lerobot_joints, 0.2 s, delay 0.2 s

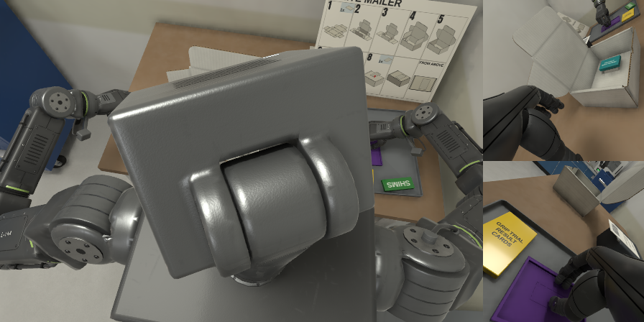R joints 48 53 -69 66 113 -63 -91, 495 -312 818, 0 0 -100, 8 100 0, 17, tips 13 26 104, 20 55 105, 6 56 105, -8 34 56, -18 33 50. L joints -25 55 26 114 91 -63 -44, 397 368 954, 12 -12 -98, -70 69 -17, 81, tips 13 7 104, 17 -86 105, 4 -87 105, -11 -86 103, -23 -86 87. Torso joints 781. Base. Camera 3 9 1652, 41 6 -91, 16 -99 1
{"right_j1.pos": 48.3, "right_j2.pos": 52.9, "right_j3.pos": -69.0, "right_j4.pos": 66.2, "right_j5.pos": 113.4, "right_j6.pos": -62.7, "right_j7.pos": -90.8, "right_grip.pos": 22, "right_thumb_x.pos": 13.0, "right_thumb_y.pos": 25.6, "right_thumb_z.pos": 103.5, "right_index_x.pos": 19.6, "right_index_y.pos": 54.9, "right_index_z.pos": 104.8, "right_middle_x.pos": 5.8, "right_middle_y.pos": 56.4, "right_middle_z.pos": 104.8, "right_ring_x.pos": -8.3, "right_ring_y.pos": 33.9, "right_ring_z.pos": 55.7, "right_little_x.pos": -18.3, "right_little_y.pos": 33.0, "right_little_z.pos": 49.7, "left_j1.pos": -24.9, "left_j2.pos": 55.0, "left_j3.pos": 25.9, "left_j4.pos": 113.6, "left_j5.pos": 90.7, "left_j6.pos": -62.9, "left_j7.pos": -44.3, "left_grip.pos": 100, "left_thumb_x.pos": 12.6, "left_thumb_y.pos": 7.3, "left_thumb_z.pos": 104.3, "left_index_x.pos": 17.2, "left_index_y.pos": -85.8, "left_index_z.pos": 105.3, "left_middle_x.pos": 3.6, "left_middle_y.pos": -86.5, "left_middle_z.pos": 105.0, "left_ring_x.pos": -10.9, "left_ring_y.pos": -86.3, "left_ring_z.pos": 102.5, "left_little_x.pos": -23.3, "left_little_y.pos": -86.0, "left_little_z.pos": 86.8, "t1.pos": 780.8, "forward.pos": 0.0, "left.pos": 0.0, "turn_left.pos": 0.0}

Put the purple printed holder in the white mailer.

{"right_j1.pos": 49.8, "right_j2.pos": 54.3, "right_j3.pos": -70.8, "right_j4.pos": 68.2, "right_j5.pos": 114.2, "right_j6.pos": -62.3, "right_j7.pos": -89.6, "right_grip.pos": 35, "right_thumb_x.pos": 12.6, "right_thumb_y.pos": 19.1, "right_thumb_z.pos": 104.8, "right_index_x.pos": 20.8, "right_index_y.pos": 61.7, "right_index_z.pos": 105.9, "right_middle_x.pos": 6.1, "right_middle_y.pos": 58.8, "right_middle_z.pos": 105.5, "right_ring_x.pos": -8.3, "right_ring_y.pos": 34.0, "right_ring_z.pos": 55.0, "right_little_x.pos": -18.1, "right_little_y.pos": 33.0, "right_little_z.pos": 49.8, "left_j1.pos": -24.9, "left_j2.pos": 55.0, "left_j3.pos": 25.9, "left_j4.pos": 113.6, "left_j5.pos": 90.7, "left_j6.pos": -62.9, "left_j7.pos": -44.3, "left_grip.pos": 99, "left_thumb_x.pos": 12.2, "left_thumb_y.pos": 7.0, "left_thumb_z.pos": 104.2, "left_index_x.pos": 17.2, "left_index_y.pos": -85.7, "left_index_z.pos": 105.4, "left_middle_x.pos": 3.5, "left_middle_y.pos": -86.7, "left_middle_z.pos": 105.0, "left_ring_x.pos": -10.9, "left_ring_y.pos": -86.0, "left_ring_z.pos": 102.5, "left_little_x.pos": -23.2, "left_little_y.pos": -86.0, "left_little_z.pos": 86.8, "t1.pos": 780.9, "forward.pos": 0.0, "left.pos": -0.2, "turn_left.pos": 0.0}
